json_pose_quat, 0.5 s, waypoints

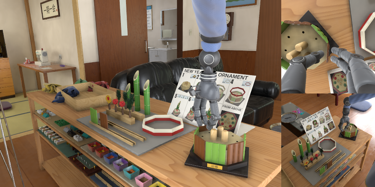R 769 -498 112, 3 4 -100, 39 92 5, 20, tips 0 -24 177, 15 19 178, -15 19 178. Camera -20 -967 476, 66 71 -25, 73 -69 -4
{"arm": {"position": [0.769, -0.498, 0.112], "rotation": [0.011, 0.201, 0.979, 0.022], "gripper": 0.020, "thumb": [0.000, -0.024, 0.177], "index": [0.015, 0.019, 0.178], "middle": [-0.015, 0.019, 0.178]}}

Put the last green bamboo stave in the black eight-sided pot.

{"arm": {"position": [0.738, -0.400, 0.152], "rotation": [0.005, 0.043, 0.999, 0.018], "gripper": 0.021, "thumb": [0.000, -0.023, 0.177], "index": [0.015, 0.020, 0.178], "middle": [-0.015, 0.021, 0.178]}}
